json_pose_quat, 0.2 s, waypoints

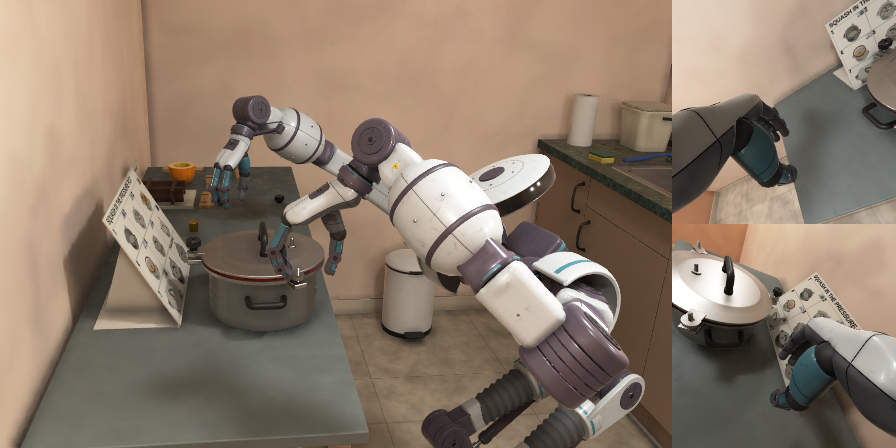R 631 -570 189, 1 0 -100, 82 57 1, 58, tips 21 19 153, 34 97 155, 9 97 155. L 700 117 278, 0 0 -100, -97 26 0, 55, tips 21 -20 153, 33 -96 154, 9 -96 154. Base. Camera 1144 1121 762, -41 -84 -34, -90 43 4
{"right": {"position": [0.631, -0.570, 0.189], "rotation": [0.004, 0.464, 0.886, 0.004], "gripper": 0.058, "thumb": [0.021, 0.019, 0.153], "index": [0.034, 0.097, 0.155], "middle": [0.009, 0.097, 0.155]}, "left": {"position": [0.700, 0.117, 0.278], "rotation": [0.001, 0.610, -0.793, 0.000], "gripper": 0.055, "thumb": [0.021, -0.020, 0.153], "index": [0.033, -0.096, 0.154], "middle": [0.009, -0.096, 0.154]}, "base": [0.000, 0.000, 0.000]}

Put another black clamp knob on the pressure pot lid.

{"right": {"position": [0.599, -0.614, 0.180], "rotation": [-0.003, 0.499, 0.867, -0.002], "index": [0.033, 0.098, 0.155]}, "left": {"gripper": 0.056}}
